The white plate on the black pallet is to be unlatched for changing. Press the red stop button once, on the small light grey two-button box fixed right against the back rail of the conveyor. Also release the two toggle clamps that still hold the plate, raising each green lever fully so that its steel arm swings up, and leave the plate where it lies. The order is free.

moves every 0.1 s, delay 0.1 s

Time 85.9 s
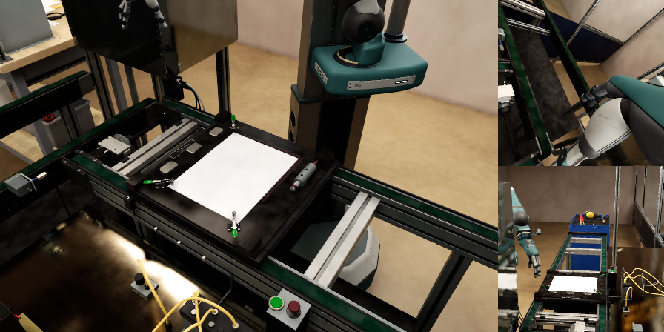C541 R425606526500600500400500505096t515488623i521606624m504606625e539530525

hold
Rt507504501i500503499m500501500
Rt537526501i501509496m500509499
Rt558557487i503525486m500522495
Rt551583467i505531479m500539482
Rt512590453i505530475m500536479
Rt487564462m500520487
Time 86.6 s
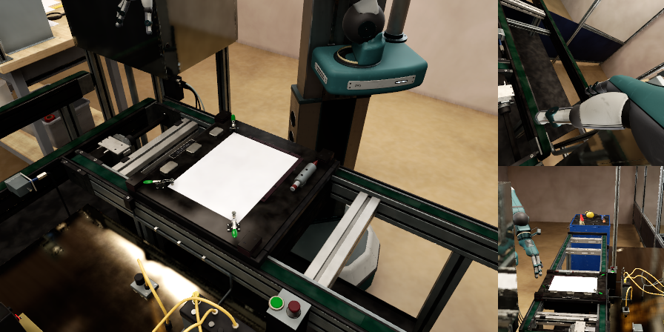C541 R425606526500600500400500505067t579553605i525632609m504637616e539530525

Ri501504496m500507493
Rt487510495i499498502m500499500
Rt494495505i493475519m500475515
Rt492480512i490441528m500428516
Rt483465511i492420521m502402482
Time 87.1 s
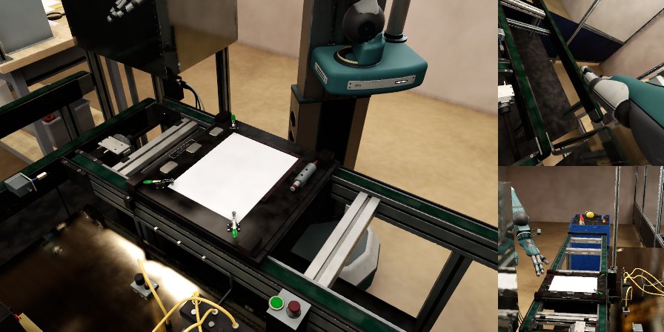C541 R425606526500600500400500505019t558598580i522628612m504636615e539530525

Rt471456501i497434507m502422455
Rt472463494i500464498m503464454
Rt480476495
Rt489489497i500496499m500499493
Rt496497498
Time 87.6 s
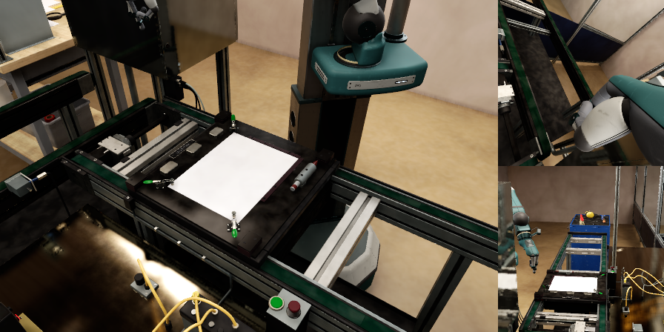C541 R425606526500600500400500505000t525547583i516554626m506544576e539530525

R499501492500498500500t498498499i500497499
R496502478500496501500t499498498i501497499
R494502464500494502500i501496499
R494503453500492502500t499499499
R495504447500491502500
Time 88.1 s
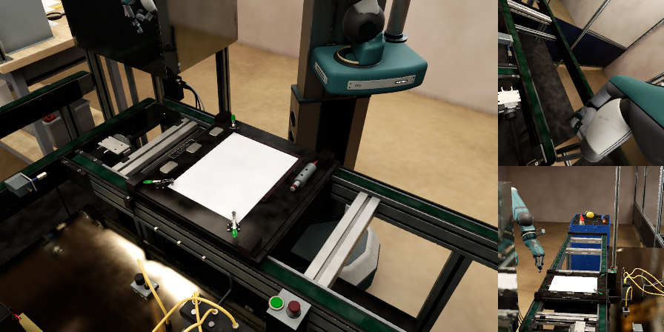C541 R424607518499600500400499499000t522545581i517549625m506544575e538531523

R497505445500490503500
R499505444500490503500
R501504444499491503500
R503505444499491503500
R505505444499491502500
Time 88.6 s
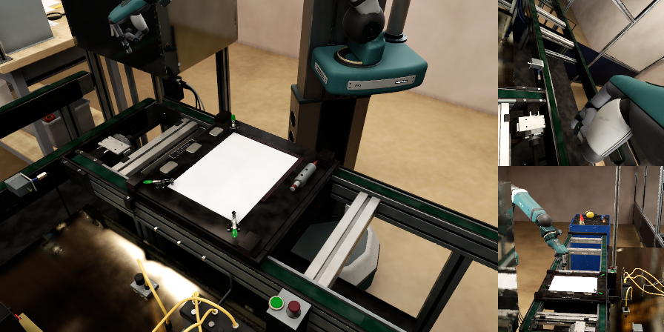C541 R422610486494600499402493480000t521544580i518548625m506544575e535534513

R507505444499491502500
R510505445499491502500
R512505446499491503500
R513506446499491503500
R515507446499491502500
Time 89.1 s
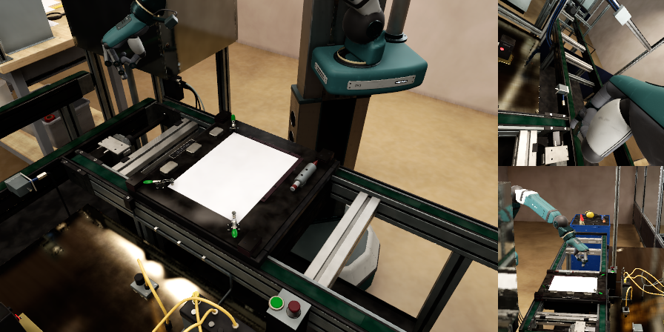C541 R426613457490599496408489463000t521544580i518548625m506544575e535536504

R517506446499491502500
R519506448498491502500
R521506449498491502500
R523507449498491502500
R524507450498491502500
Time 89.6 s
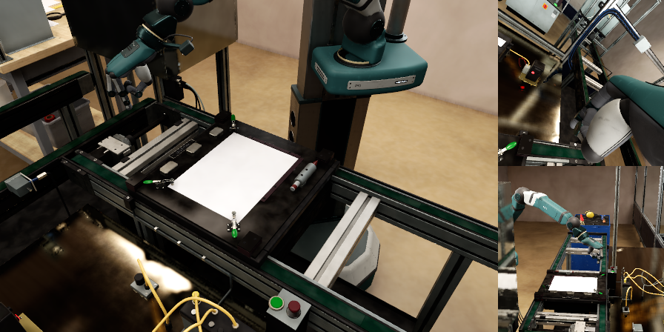C541 R436616429487599492416485448000t521544580i518548625m506544575e536539494

R526508451499491502500
R528508452498491502500
R529508454498492502500
R531509455498492501500
R533509455498491501500
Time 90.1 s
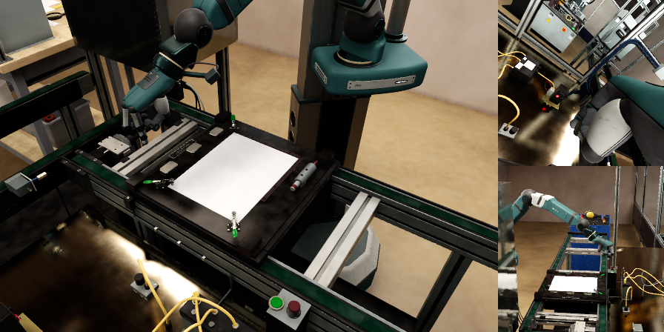C541 R450621403485598487426481435000t521544580i518548625m506544575e538542484

R534509456498491502500
R535510458498491502500
R536511459498492501500
R538512461498492501500
R539512462498492501500
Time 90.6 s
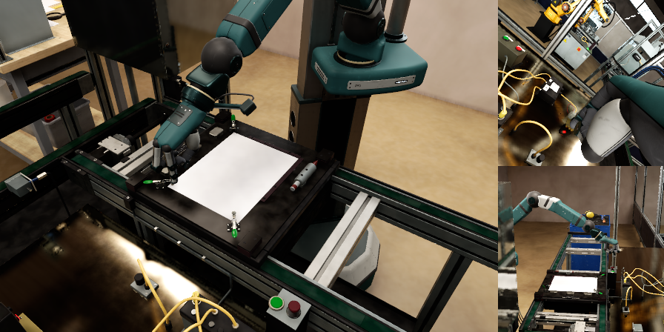C541 R467626382485597483437477426000t521544580i518548625m506544575e542545477

R540513464498492501500
R541514465498492501500
R542515467498492501500
R542516469498492501500
R543518470498492501500
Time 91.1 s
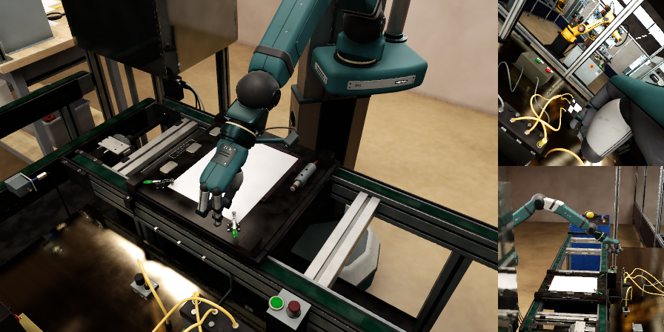C541 R490634361486596477451473417000t521544580i518548625m506544575e548551466

R544521472498492501500
R543524475498492501500
R542527478498493501500
R537530483498494500500
R530532488498496500500
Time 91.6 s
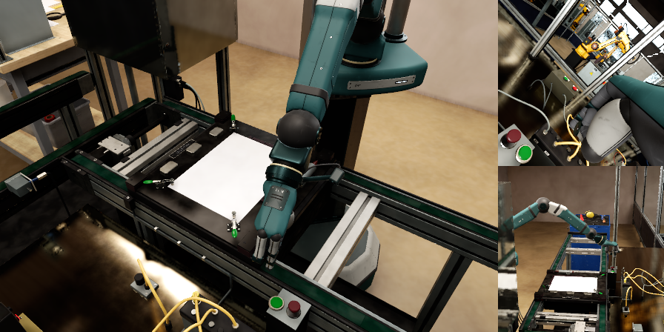C541 R513647347488595472464470412000t521544580i518548625m506544575e554559457

R520529493499497500500
R511523497
R505514500
R502506501
hold
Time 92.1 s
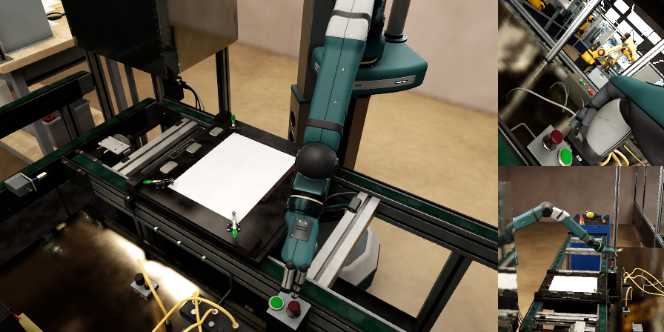C541 R520659345489595471467469411000t521544580i518548625m506544575e555564453

hold
hold
R500501500
R500503500
R501505500
R501505500
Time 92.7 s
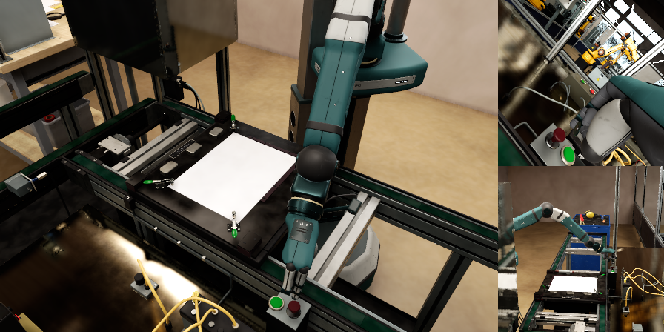C541 R520661345489595470467469411000t521544580i518548625m506544575e555565452

R501505501
R500505501
R500505501
R501505500
R501505500
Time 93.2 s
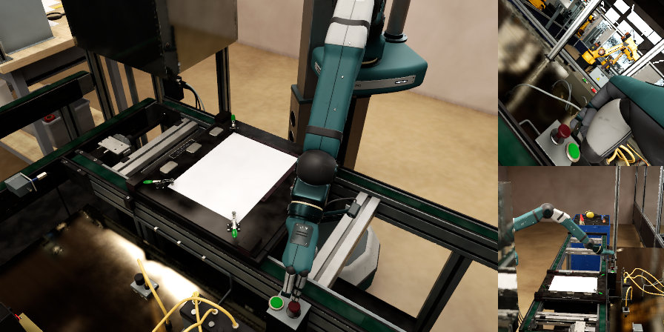C541 R521663345489595470468469411000t521544580i518548625m506544575e555567452

R501505501
R500505501
R500505501
R501505500
R501505500
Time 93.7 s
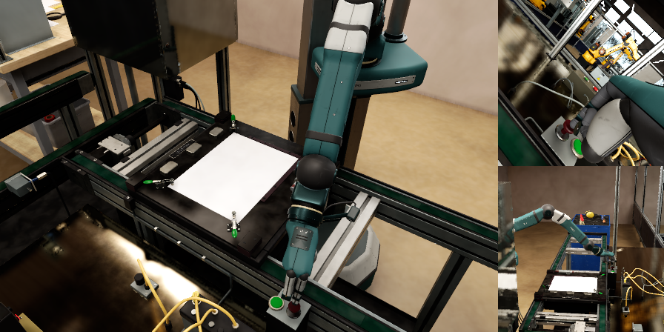C541 R521666346490595470468469411000t521544580i518548625m506544575e555568451

R500505500
R500506500500500500500
R500506500
R500507500i499501500
R500509500
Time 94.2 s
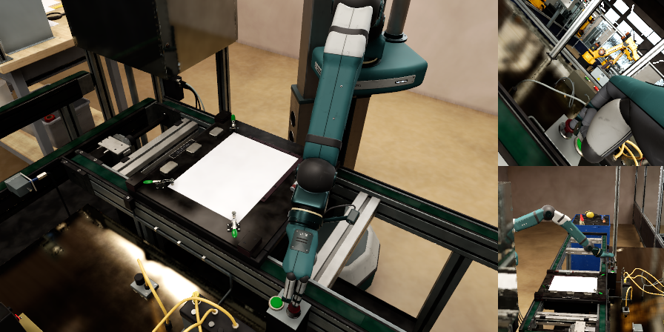C541 R521668345489595470468468411000t521544580i518547624m506544575e555569450

R500500500
R500500500501500500500
Ri499503501
Ri499503501
Ri499503501
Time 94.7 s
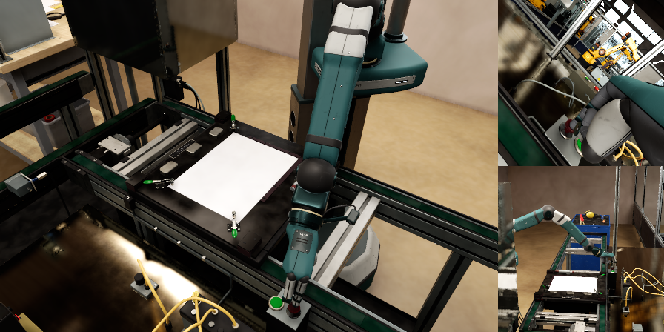C541 R521668345489595470468468411000t521544580i517548624m506544575e555569450

hold
R499499500
R499493501
R497487503501501499500
R492481507502504496500
R488478512502507493500i500499500
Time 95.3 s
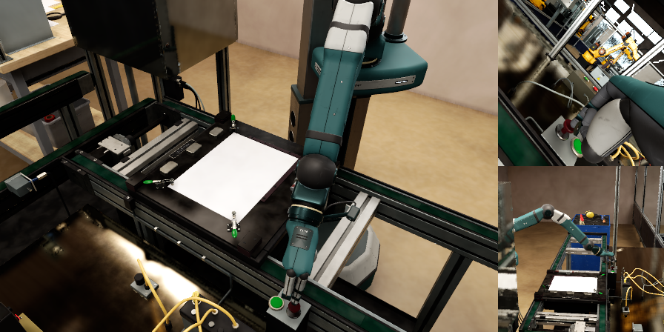C541 R521665346490595471467469411000t521544580i517549625m506544575e555567452

R483481518503510490500
R480486521504512488500
R479491521505513488500
R479494521505513488500
R478496522504513489500
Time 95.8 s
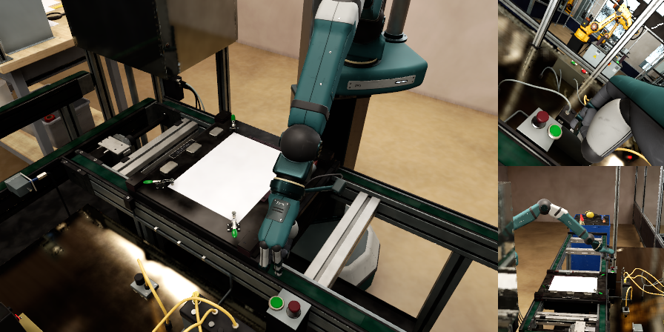C541 R511656357505597478443485419000t521544580i517548625m506544575e551557459

R479497522504513489500
R479498522504514489500
R478499521504514489500
R479500521504514490500
R479500522503514490500
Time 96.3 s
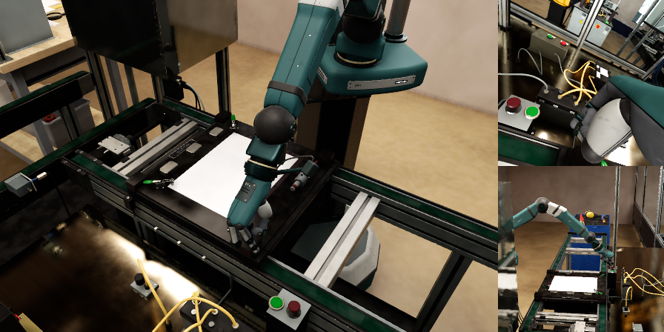C541 R500655369520596482423504437000t521544580i517548625m506544575e546555464

R480501522503514490500
R480502522504514490500
R480504522504514491500
R481504520503514492500
R484504516503511493500
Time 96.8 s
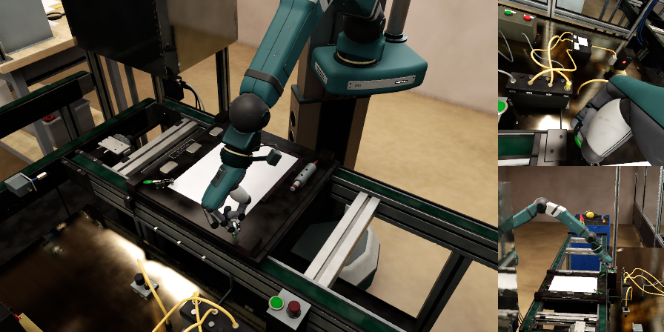C541 R491656379531593481412521458000t521544580i517548625m506544575e542555466

R489503512502508495500
R494502507
hold
hold
hold
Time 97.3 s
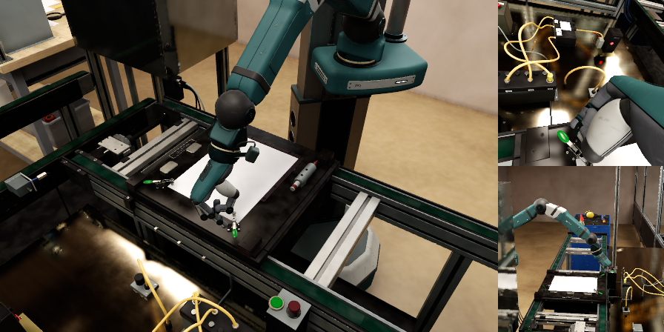C541 R487657384535591479409528470000t521544580i517548625m506544575e539556468

R499507499
R499515499
R501518499
R503517500
R505513501500499500500
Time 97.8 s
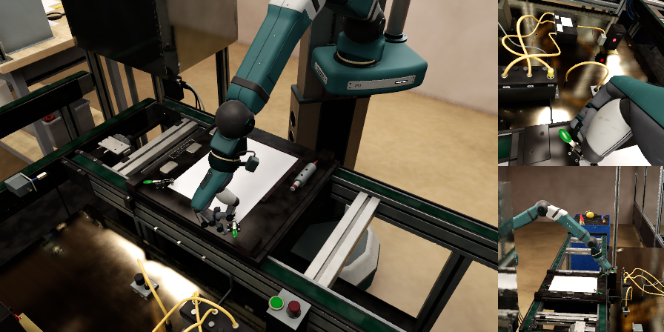C541 R487664384536591479409528470000t521544580i517548625m506544575e538559466

R507509501
R508505500
R508501500500499500500
R508500501i500499500
R508501501i500498499
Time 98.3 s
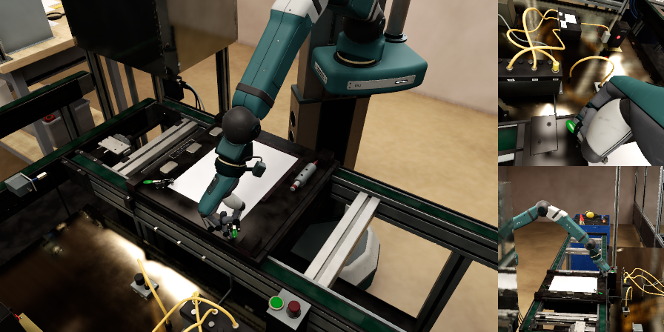C541 R490666384536591479409528468000t521544580i517552626m506544575e539559465

R506500500
R505499500501499500500i501494498
R505498500i501494498
R505497500i501493498
R505495500i501492498
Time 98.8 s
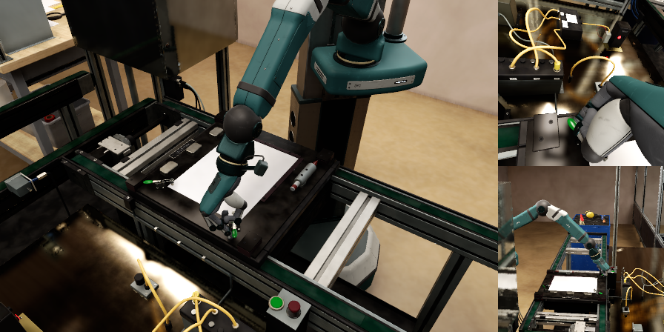C541 R491665384536591480410529468000t521544580i516555626m506544575e539558466

R505494500i502491497
R503494501500500500500i502486496
R502493501i503483495
R502493502i503481494
R502494503i503482494
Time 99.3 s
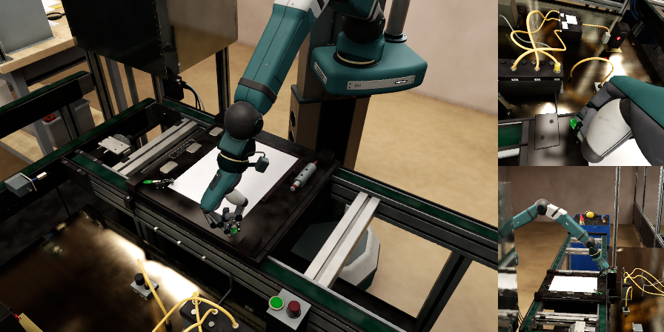C541 R491663385536591480410529468000t521544580i517552626m506544575e540556467

R502495503
R502496503500500500500i502487495
R502496504
R502496504500501500500
hold
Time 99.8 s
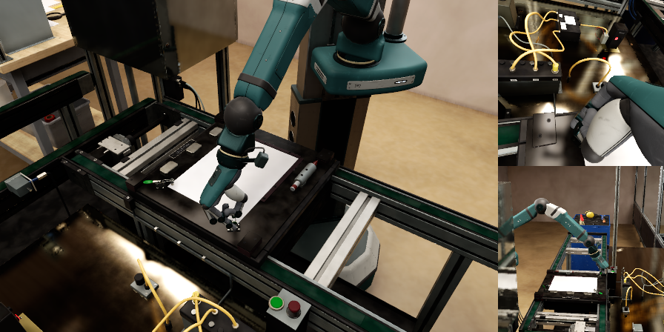C541 R491662386536591480410529469000t521544580i517548625m506544575e540555467

R502496503
hold
hold
R497493500500498501500
R492490499501496502500
R484488503502494504500
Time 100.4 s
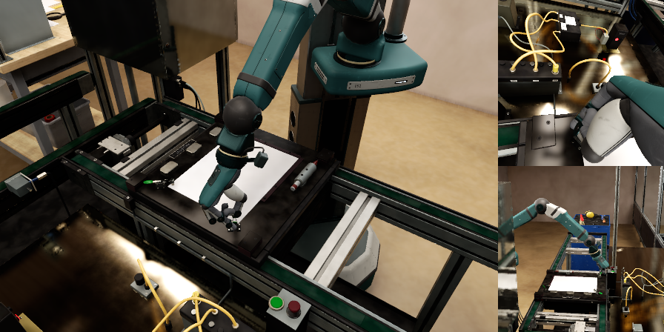C541 R490660385536592482410529467000t521544580i518545624m506544575e540556467

R477487509502490506500i502491496
R473489515504487508500i502491496
R470492516505486509500i500501500
R470495517505486509500i499504502
R471495519505486509500i499503501
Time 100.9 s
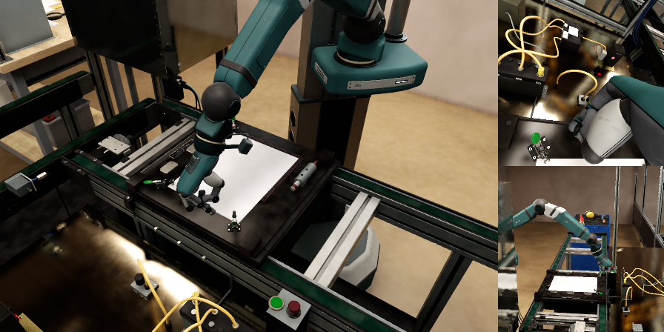C541 R475656393525597496417519448000t521543581i518543623m506544575e535556471

R472496520506485509500
R472497519506485509500i500502501
R472498519507485508500
R473499519507485508500
R472500519506486509500i499502501
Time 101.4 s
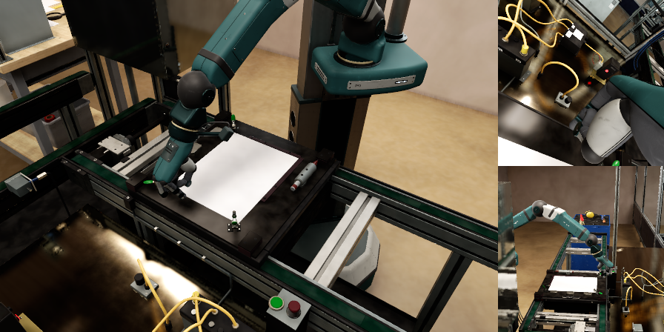C541 R459654404507599513432514428000t521544580i518545624m506544575e529558475

R473500519506486509500i499502501
R474500519507486508500
R474502519508486508500
R474504518507486508500
R476504517507487507500
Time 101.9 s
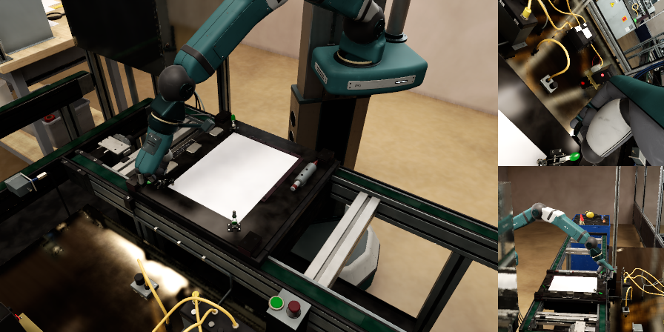C541 R444655415487596525451515414000t521544580i517547624m506544575e524561478

R481504513506490506500
R487504510504493504500
R493501505
R498500502500499501500
hold
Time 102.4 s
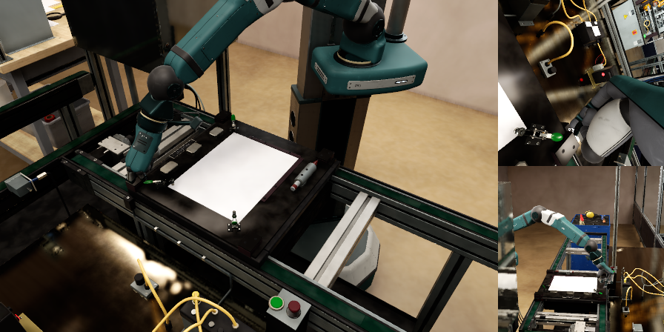C541 R437656419478593529460518410000t521544580i517548624m506544575e521563479

hold
R500508501
R500516502
R500519502
R500517503500500500500
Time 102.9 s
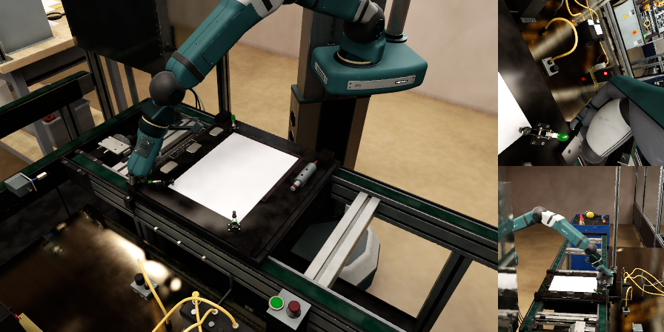C541 R437662420478593529460518410000t521544580i517548624m506544575e520565478

R500513505500501500500
R500509507
R499505508500501500500
R499501508500501500500
R499501508500501500500
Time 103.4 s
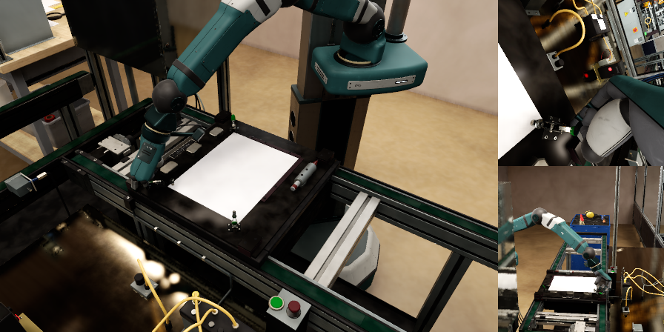C541 R437666422478593529459518411000t521544580i517549625m506544575e519566479

R499500509
R499499508
R498499506i500497499
R497498506i501493498
R497496505
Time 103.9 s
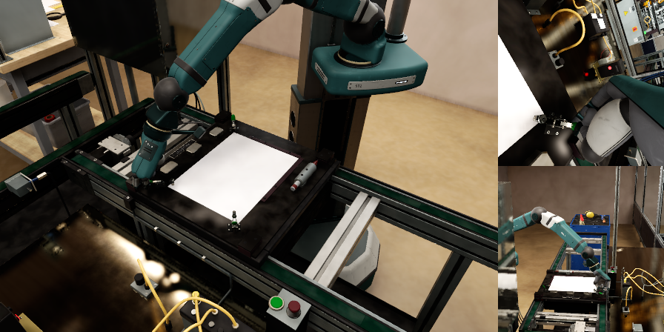C541 R438665424478593529458518411000t521544580i516555626m506544575e520565480

R498495505i502490497
R498494504i502488496
R499492503i502487496
R501493502i501488496
R502495502i501489496
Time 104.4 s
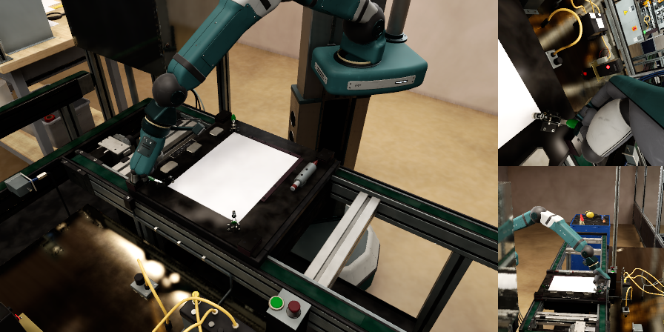C541 R437663425478593529458518411000t521544580i517550625m506544575e520563481

R503495502i501491497
R503495502
R503495502
R504496502
R504496502
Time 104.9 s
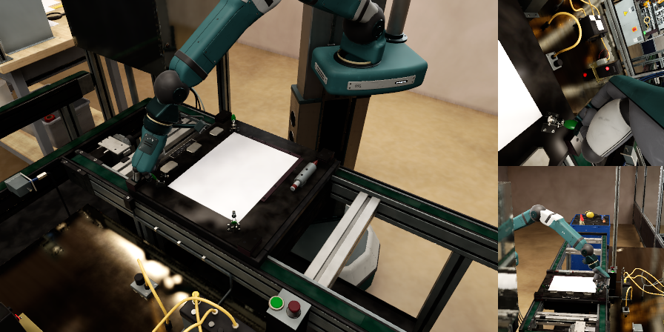C541 R439661424478593529458518411000t521544580i517548624m506544575e521562481

hold
hold
R499492499i501492497
R496486497499501500500
R500477496497502502500i501492497
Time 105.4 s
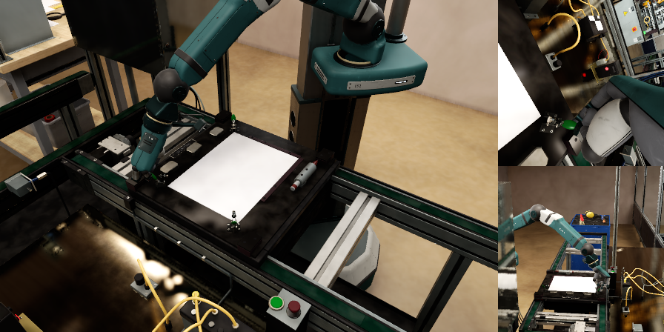C541 R437659424478593529457517411000t521544580i518546624m506544575e521561481

R508472498495503502500i501494498
R514466500493505503500i500497499
R518463504491506504500i500501501
R522461508489507504500i499503501
R524461509488508504500i499503501
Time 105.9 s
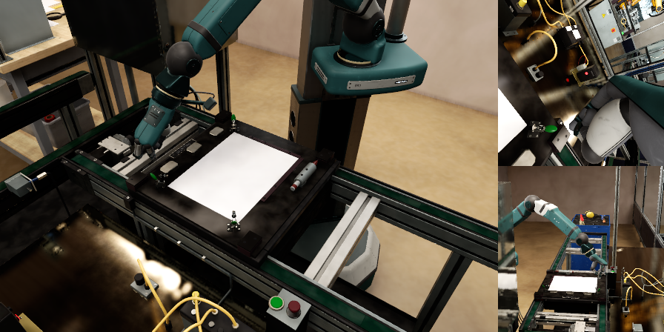C541 R444643424475595519450504414000t521544580i518543623m506544575e529549485

R521467508490507503500i499504502
R516475507492505502500
R508487504
R503496501
R500500499
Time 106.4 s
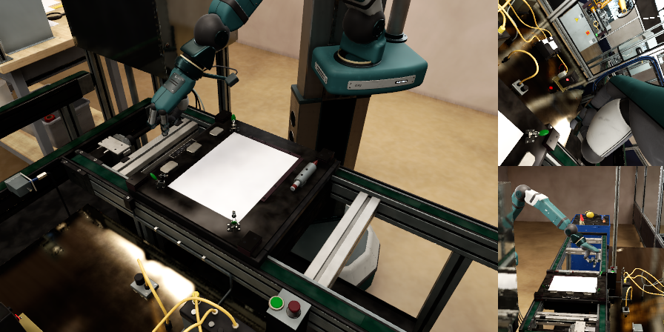C541 R453629427471596507442489419000t521544580i517546624m506544575e542535494

R499500499500500500500
R500500500
hold
Ri500502501
Rt500500508i499510503m500500504
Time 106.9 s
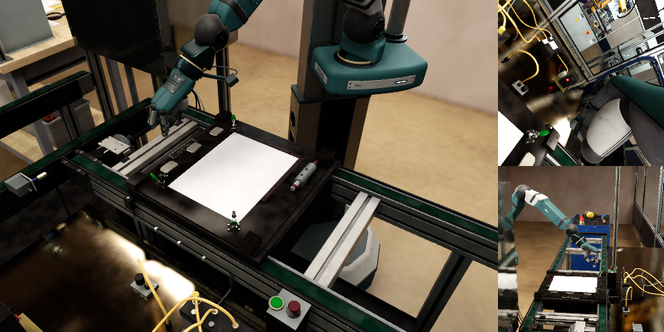C541 R453629427471596507442489419000t521544580i517547624m506544575e542535494

Rt498492529i497529505m499502521
Rt496468542i501541503m498522541
Rt495451535i503547498m498555545
Rt496452516i503529497m499553530
Rt498471502i502521496m500538510
